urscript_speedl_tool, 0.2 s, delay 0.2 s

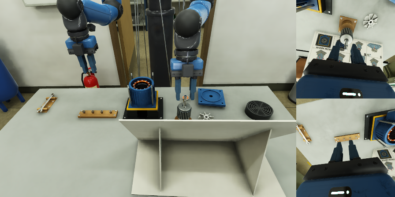R -250 324 604, 0 100 0, 100 0 -4, 23. L 101 367 461, -1 97 -26, 100 0 -4, 36. Camera 525, -4 63 78, 100 6 0

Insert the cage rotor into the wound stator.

speedl(in_tool([0.000, 0.000, 0.000, 0.00, 0.00, 0.00]), a=5) # right
rq_move(193) # right
speedl(in_tool([0.003, 0.001, 0.039, 0.04, 0.01, -0.01]), a=5) # left
rq_move(179) # left
